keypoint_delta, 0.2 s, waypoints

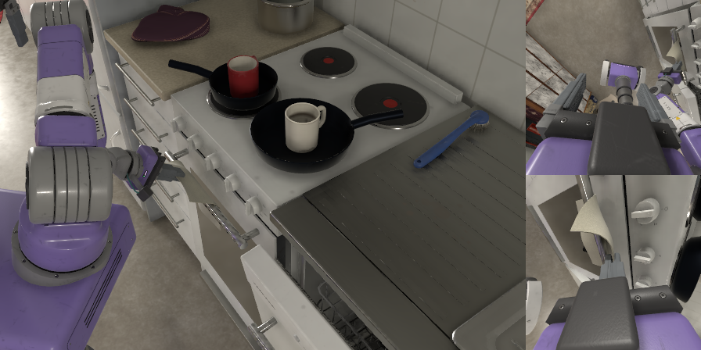R -230 906 955, 65 63 43, 52 -78 35, 2. L -573 571 1036, 0 100 0, 98 0 -19, 94. Camera 1723, -2 69 72, 100 2 0

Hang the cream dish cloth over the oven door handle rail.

R489515493508492505510483506 L500500500
